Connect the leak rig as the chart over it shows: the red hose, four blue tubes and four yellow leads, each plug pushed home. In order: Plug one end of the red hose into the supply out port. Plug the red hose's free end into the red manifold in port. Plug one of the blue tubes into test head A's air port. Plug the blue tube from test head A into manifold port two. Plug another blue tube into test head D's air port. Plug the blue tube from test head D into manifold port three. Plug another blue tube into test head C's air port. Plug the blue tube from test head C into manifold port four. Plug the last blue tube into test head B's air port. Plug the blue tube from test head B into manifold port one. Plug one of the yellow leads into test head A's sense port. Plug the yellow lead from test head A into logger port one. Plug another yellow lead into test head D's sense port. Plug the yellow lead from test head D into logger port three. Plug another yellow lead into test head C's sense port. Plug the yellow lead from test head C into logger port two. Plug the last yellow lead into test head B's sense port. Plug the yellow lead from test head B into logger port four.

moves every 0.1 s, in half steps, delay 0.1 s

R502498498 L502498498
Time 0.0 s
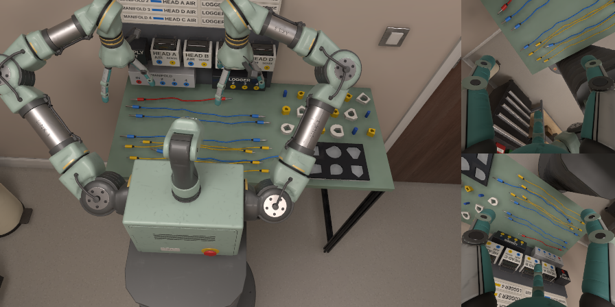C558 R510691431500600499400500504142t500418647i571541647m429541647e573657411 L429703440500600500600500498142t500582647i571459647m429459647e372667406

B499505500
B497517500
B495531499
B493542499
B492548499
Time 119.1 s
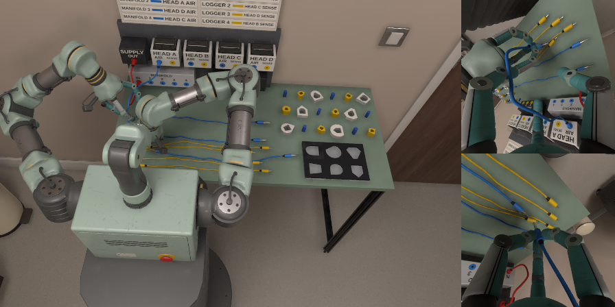C558 R438763428478596519403481484008t500489646i513507646m491505646e518695433 L425735440543590498410543511073t500545647i539477647m462478647e346720421

R511484527527478471500e457464493 L488410497
R509486529529478471500 L485410496502506502500
R505488530529476471500 L483420496504514502500
R503488530529476469500m518491489 L481442494508524503500
R503488530529476469500 L479464492511532505500
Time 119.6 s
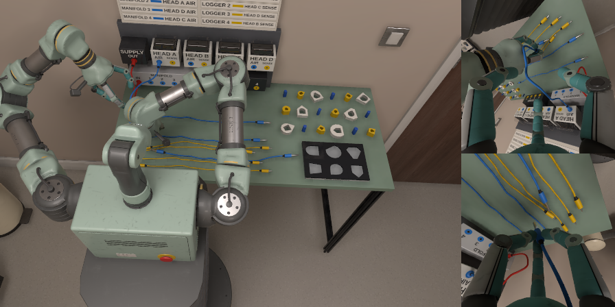C558 R440760435495593537406508466008t500489646i513507646m491505646e509686431 L422718440542591498411542516074t500545647i539477647m461478647e346707421

R503490530529476471500 L477482490513538507500
R505490530529476471500 L475492491515542506500
R505492530529476471500 L475496489515544506500
R505490530529476471500 L475498489515546506500
R505490530529476471500 L475496489515546506500
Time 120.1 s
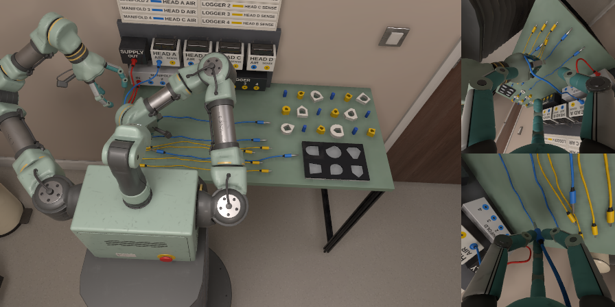C558 R441759442507583556419537455008t500489646i513507646m491505646e499681429 L416715438537593495418535546074t500545647i539477647m461478647e343700418

R505492532527478471500 L473498489515544506500
R506496534529478471500e470510499 L473498489515544506500
R506502534529476471500 L473498491515546506500
R506510536529476471500 L473498491515546506500
R504514538529476471500 L475498493515546506500
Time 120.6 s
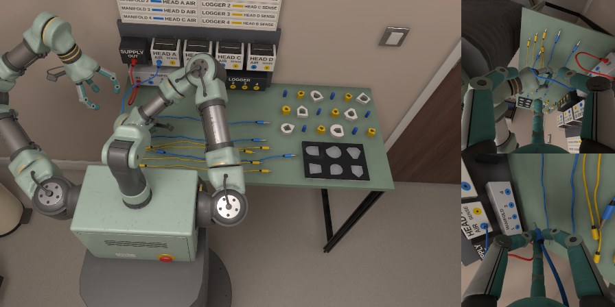C558 R442758450512566574439563453008t500489646i513507646m491505646e491680427 L409715437531595494438525574074t500545647i539477647m461478647e340696414

R504518540527476471500 L475498491515544506500
R504520540527476471500 L475498489515544508500
R504520542529476471500e498564520 L474498487515544508500
R505520544529476471500i481490488m518492490e519586530 L474498487515546506500
R507522548529476471500e534598533 L475496489515546506500
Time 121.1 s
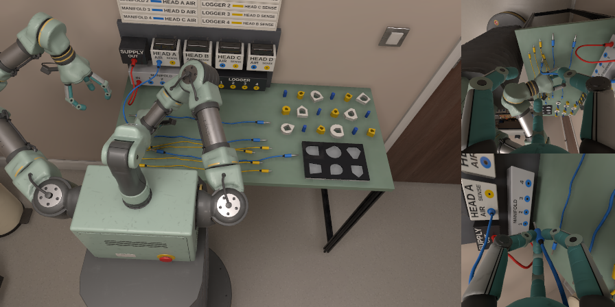C558 R442762460510547588464584459008t500489646i513507646m491505646e486687429 L403715435524597495466513593074t500545647i539477647m461478647e336693410

R508524551527478473500e531586525 L475496491515546506500
R506524556525480475500e532578519 L473496491515544506500
R502526558522482480500e532570515 L475496489513542507500
R501526564515486486500e538564512 L483496490509530505500
R501526568509492491500e539558510
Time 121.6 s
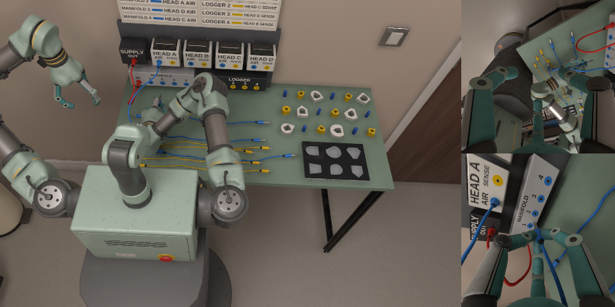C558 R443767472504530595485595471008t500489646i513507646m491505646e493705434 L397715434519598498496503600074t500545647i539477647m461478647e333690405

R502526572e525546505
R502526570e517538504
R501516548e510526501
R502506522e508514501
Re502502500
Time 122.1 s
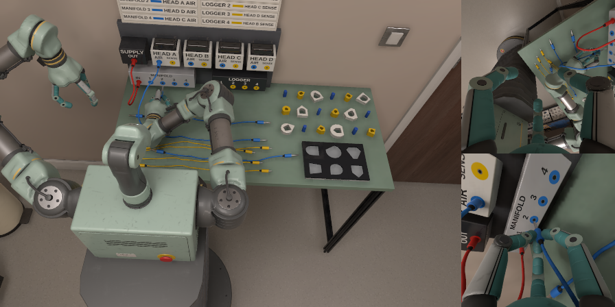C558 R443773487502526597490596475008t500489646i513507646m491505646e498715435 L396715433518598499502501600074t500545647i539477647m461478647e332689404

hold
hold
hold
hold
hold
hold
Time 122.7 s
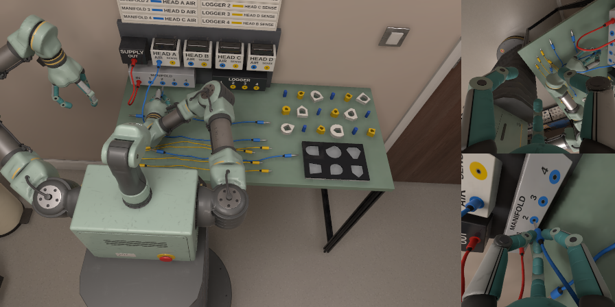C558 R443773488501526597490596474008t500489646i513507646m491505646e499716435 L396715433518598499502501600074t500545647i539477647m461478647e332689404

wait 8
R503500506500496500500i481489488m518493489
R501502514500494500500
R502502520500492500500
R500502518500492500500e512504501
R500500516e516512502
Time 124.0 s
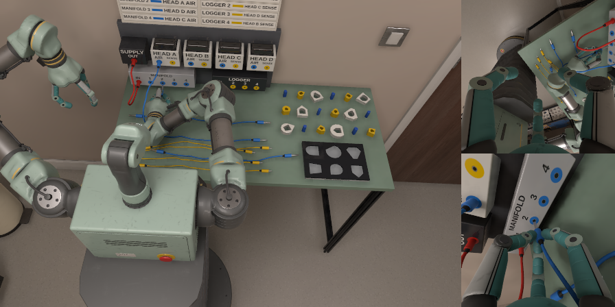C558 R442774490499526597490596474008t500489646i513507646m491505646e499715435 L396715433518598499502501600074t500545647i539477647m461478647e332689404

R501500514e516520500
R501498514
R503494514
hold
hold
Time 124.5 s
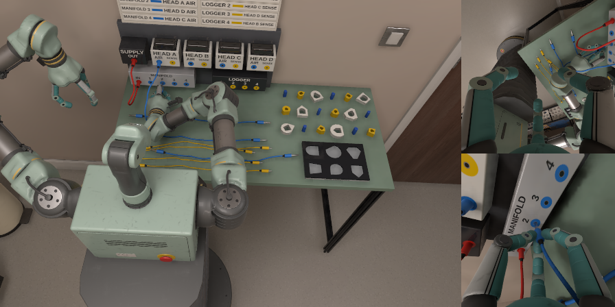C558 R442774493497526596491596474008t500489646i513507646m491505646e502717435 L396714433518598499502501600074t500545647i539477647m461478647e332689404

R502496498
hold
R502496498
hold
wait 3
R501496508t501515492i477488485m521490486
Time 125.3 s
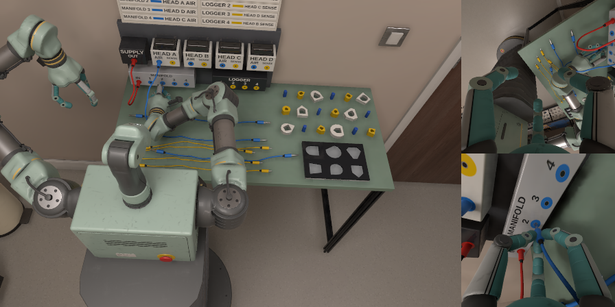C558 R442774494496526596491596474008t500489646i513507646m491505646e502717435 L396715433518598499502501600074t500545647i539477647m461478647e332689404

R502496520t501520487i472484478m527487479
R501496530502500500500t501521487i471484477m528486478
R503496532t501520487e502514500
R504498534t501520488e504516500
R506496536t501519488e506516499
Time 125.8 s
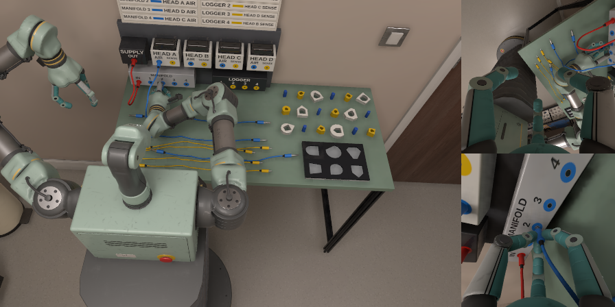C558 R442774498496526597491596474007t500491645i513508645m492506646e501718435 L396715433518598499502501600074t500545647i539477647m461478647e332689404

R505496532t501519488i472483478e504510500
hold
R505498512t500520488i472483480m527484478
R505498508
R504498502
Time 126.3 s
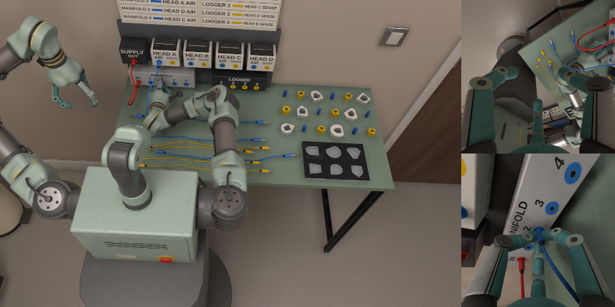C558 R442774501496526597491596474007t500491644i513508645m492505646e503720435 L396715433518598499502501600074t500545647i539477647m461478647e332689404

R504498496
R503498494
hold
hold
hold
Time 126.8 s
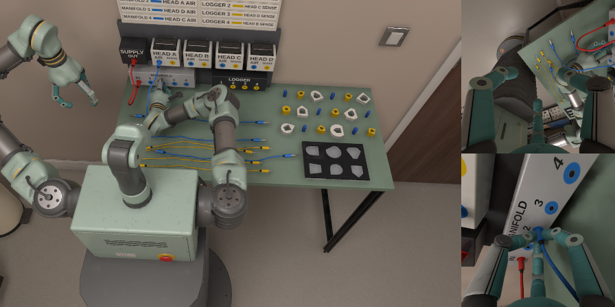C558 R442774500497525597491596475007t500490645i513508646m492505646e503720436 L396715433518598499502501600074t500545647i539477647m461478647e332689404

Rt500511494i485491491m515492490
Rt500500499i499500500m501500500
Rt500499500i501501500m499501500
Rt500498500i502501500m498501500
Rt500497499i503502499m498501499
Rt500491500i507504500m491505500
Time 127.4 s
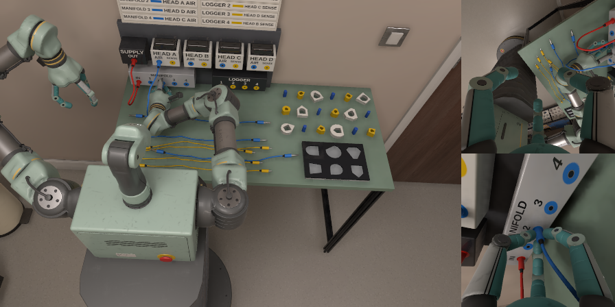C558 R442774500497525597491596475013t500487646i515509646m489506646e503720435 L396715433518598499502501600074t500545647i539477647m461478647e332689404

R504496498t500487500i509505500m489507500
Rt500490502i506503501
Ri502501500
Rt500498501m497501501
hold
hold
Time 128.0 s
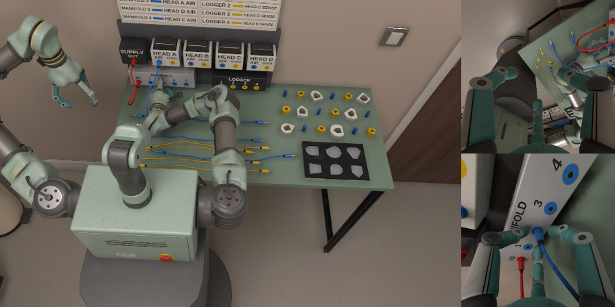C558 R442774500497525597491596474036t500474647i523513646m478513646e503720435 L396715433518598499502501600074t500545647i539477647m461478647e332689404

R505490489500498502500i500500501
R509476473500496502500
R518464460500490500500
R527462455502482500500
R540468458502474500500
R548474459500464500500
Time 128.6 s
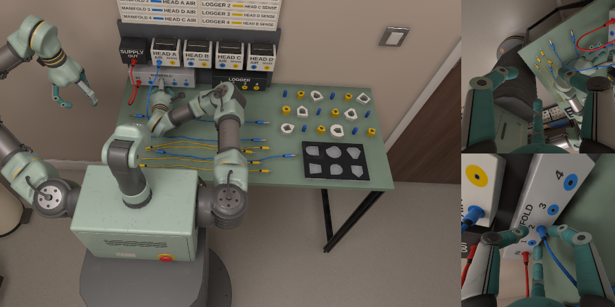C558 R444771496493525596492596474037t500474647i523513647m477513647e509716436 L396715433518598499502501600074t500545647i539477647m461478647e332689404

R554478458500458500500e613466484
R558480456500454500500e632478474
R561482451500454500500e649500460
R560480445500452500500e651506448
R558482439498456502500e640510441
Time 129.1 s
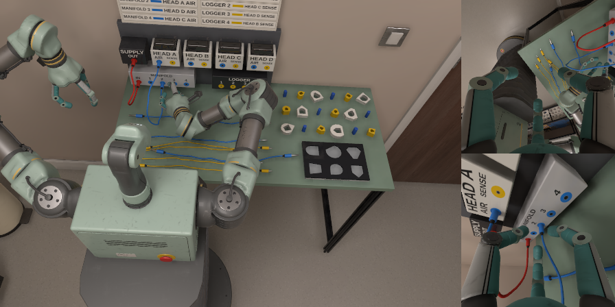C558 R455765486463525590500596473037t500474647i523513647m477513647e535710432 L396715433518598499502501600074t500545647i539477647m461478647e332689404

R552482440494464505500e620500441
R544488445489476507500
R535492454481490510500
R526492463475504513500
R519492470469514515500
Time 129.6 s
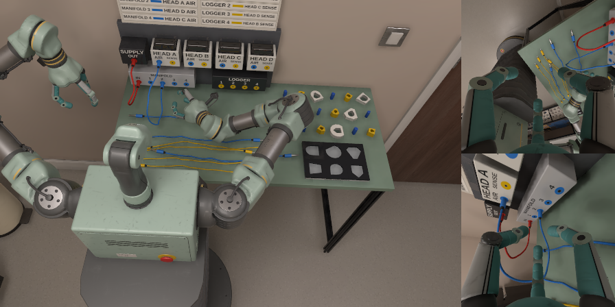C558 R465763474442528577503595468037t500474647i523513647m477513647e559710420 L397715433518598499502501600074t500545647i539477647m461478647e332689404

R517492472465520516500
R515490472465524516500
R515490472465526516500
R513490472463526516500
R511490475464526516500
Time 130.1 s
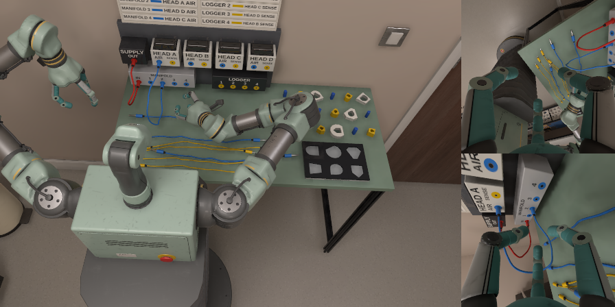C558 R469762468449540576486583447037t500474647i523513647m477513647e562706418 L396715433518598499502501600074t500545647i539477647m461478647e332689404

R511490475464526516500e494462499
R511492475464524516500e494462497
R513490474464524516500
R513490474464524516500
R513490474464526516500
